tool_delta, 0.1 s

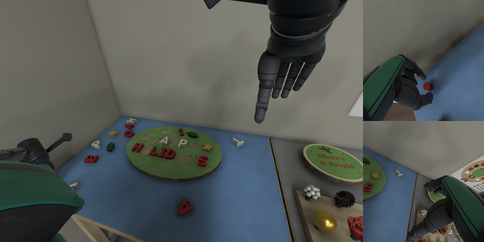R 157 142 271, 0 100 0, 55 0 84, 96, tips 15 -12 123, 21 106 124, 4 106 125, -13 107 122, -28 104 102. L -531 497 383, 0 100 0, 91 0 -42, 18, tips 15 -23 124, 16 -69 125, 6 -44 74, -10 -40 66, -21 -39 59. Base. Head 33 29. Camera 522, -2 55 84, 100 4 0

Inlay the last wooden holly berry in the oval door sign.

R500500500 L499500504500500500496t500495500i500504500m500500501r500500499l500500499 B500500500
